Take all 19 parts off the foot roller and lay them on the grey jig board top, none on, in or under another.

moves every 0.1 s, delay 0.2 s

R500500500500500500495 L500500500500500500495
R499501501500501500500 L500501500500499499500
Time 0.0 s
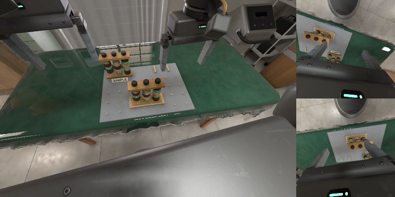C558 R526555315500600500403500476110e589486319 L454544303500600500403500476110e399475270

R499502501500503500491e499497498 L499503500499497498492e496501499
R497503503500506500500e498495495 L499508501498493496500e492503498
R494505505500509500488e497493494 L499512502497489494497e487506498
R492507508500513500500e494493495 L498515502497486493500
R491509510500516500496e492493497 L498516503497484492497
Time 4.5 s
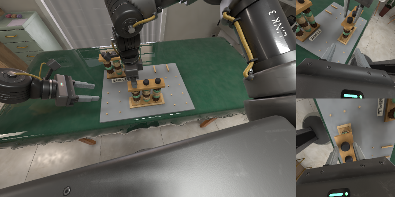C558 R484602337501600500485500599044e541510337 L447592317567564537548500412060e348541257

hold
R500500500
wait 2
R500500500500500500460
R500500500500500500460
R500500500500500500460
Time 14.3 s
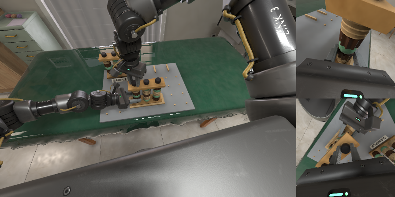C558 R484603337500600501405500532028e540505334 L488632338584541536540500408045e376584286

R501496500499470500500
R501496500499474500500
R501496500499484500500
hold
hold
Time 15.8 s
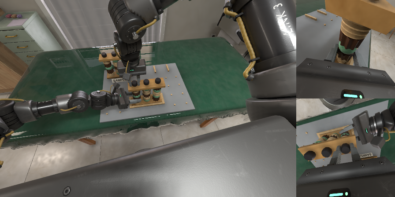C558 R484604337500600501401500485038e539503333 L488633338584541536540500408045e376584286

R500500500500506500500
R500501500500516500500
R501501500500529500500
R501501501500542500500
R501500501500551500500e503507504
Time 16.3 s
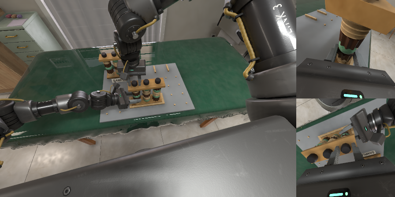C558 R485604337500600500400500507038e540504334 L488633339584541537540500408045e376584286

R500500500500554500500
R500500500500554500500
R500500500500553500500
R500500500500553501500
R500500500500553500500
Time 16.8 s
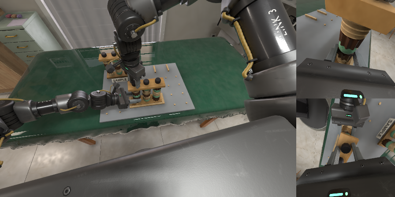C558 R485603337500600500446500584038e541508336 L488632338584541537540500408045e376584286

R500500501500554500500e501507504
R500500500500554500500
R501500500500554500500
R501500500500554500500e501504502
R501501501500554500500e499497498
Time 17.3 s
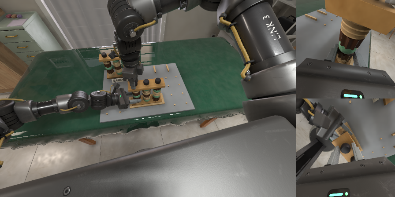C558 R485604337500600500529500596038e542512338 L488633338584541536540500408045e376584286

R500500501500553500500
R500500500500553500500
R500500501500554500500e499498499
R500500501500554500500
R500499500500553500500e500500500
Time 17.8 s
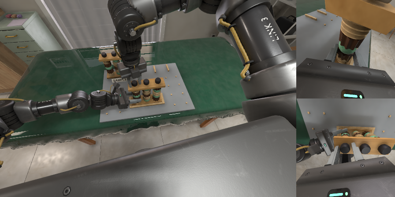C558 R485604337500600500598500521038e543513339 L488632338584541536540500408045e376584286

R500501500500553500500e499498499
R500500501500553500500
R500500500500554500500e500503501
R500500500500554500500e500499500
R500500500500553500500e499497499
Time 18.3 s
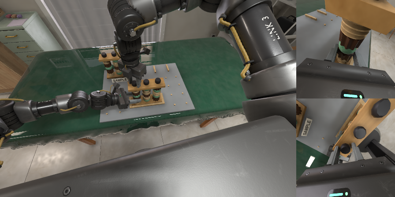C558 R485603337500600500574500432038e543514339 L488633339584541536540500408045e376584286

R500500500500553500500
R500501500499554500500e501503501
R500500501500554500500e500497498
R500500501500554500500
R500500500500554500500e502504502
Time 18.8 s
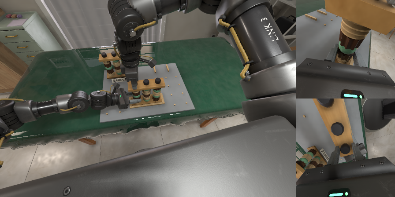C558 R484603337500600500487500401038e542513339 L488632338584541536540500408045e376584286

R501500501500548500500
R501500501500537500500
R500500500500524500500e500499500
hold
hold
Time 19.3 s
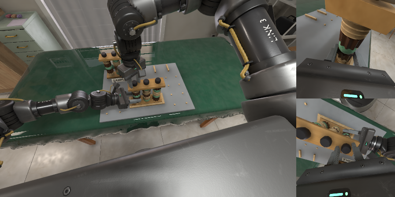C558 R484603337500600500423500436038e543515340 L488632338584541536540500408045e376584286

R500500501500500500500
R500500501500500500493
hold
hold
R501500500500500500493
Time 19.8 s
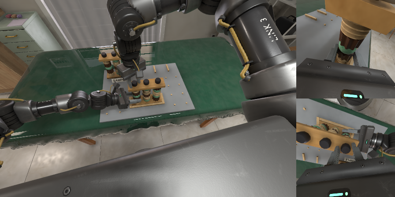C558 R484603337500600500422500438036e543515339 L488633338584541536540500408045e376584286

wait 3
R501500501500500500493
hold
hold
R500498500
R500496500500498500500
R500496500500489500500
R501496500500478500500
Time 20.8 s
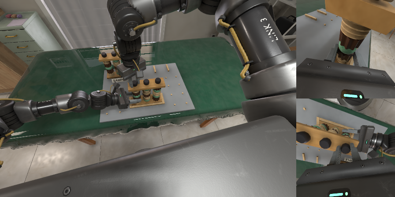C558 R484603337500600500422500437029e543514339 L488632338584541536540500408045e376584286

R501496500500464500500e500490496
R501496500500453500500
R500496500500447500500
R500496500500446500500e498487494
R500496500500446500500
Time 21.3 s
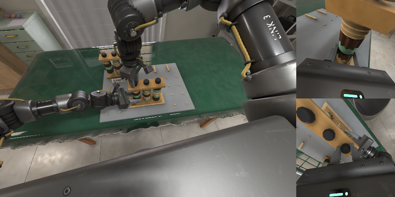C558 R484603337500600500477500403029e542512338 L488633338584541536540500408045e376584286

R500497500500446500500
R501497500500447500500e498488493
R501497499500446500500
R501497499500446500500
R501497499500447500500e496488493
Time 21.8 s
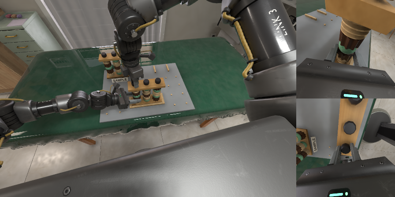C558 R484603337500600500567500426029e541506335 L488632338584541536540500408045e376584286

R501497499500446500500
R501497499500446500500
R501497500500447500500
R501497500500446500500e495488491
R501497500500446500500
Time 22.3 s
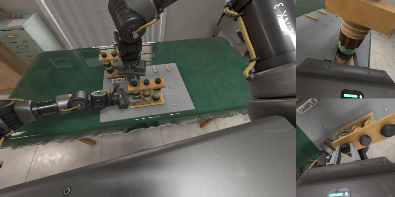C558 R484603337500600500599500512029e539502332 L488633338584541536540500408045e376584286

R501497500500446500500
R501497500500447500500
R502497500500447500500e494488490
R502497500500446500500
R502497500500446500500e499495496
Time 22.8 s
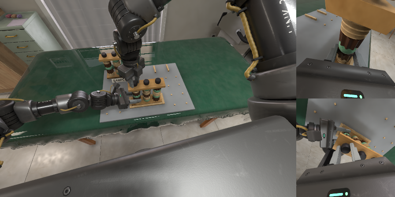C558 R484603337500600500547500588028e536497328 L488633338584541536540500408045e376584286

R502497500500446500500
R502497500500447500500e500497497
R502497500501446500500e502499500
R502497500500446500500
R501498501500447500500e502500501
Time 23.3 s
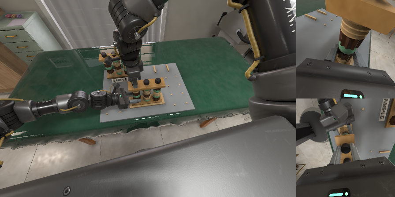C558 R485603337500600500454500589028e536496327 L488632338584541536540500408045e376584286

R501498500500446500500
R501497501500446500500
R501497501500448500500
R501497501500457500500
R501497501500468500500
